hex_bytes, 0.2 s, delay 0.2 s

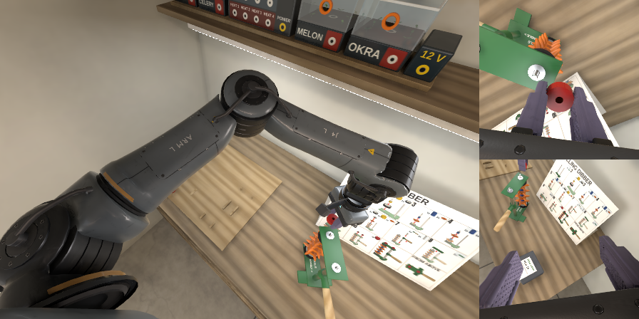R 535 288 -210, -9 69 72, 85 -32 42, 94. L 283 585 224, 0 100 0, -15 0 99, 30. Base. Camera 841, 0 79 61, 100 0 0

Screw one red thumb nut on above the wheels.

8008008008008008000007FC7E580E800800800CF5800800800
